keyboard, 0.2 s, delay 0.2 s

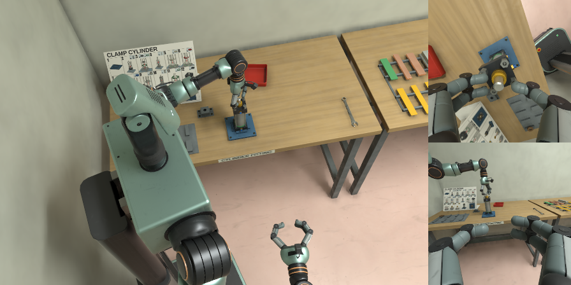R 144 1235 469, -5 3 100, 100 0 5, 34, tips 0 -26 129, 12 25 131, -12 25 131. L -8 1268 1030, 1 100 1, -37 1 -93, 35, tips 0 27 129, 12 -25 131, -12 -25 131. Base. Camera 2317, -7 84 54, 100 9 0

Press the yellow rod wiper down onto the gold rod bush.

L> r15 s1 z5
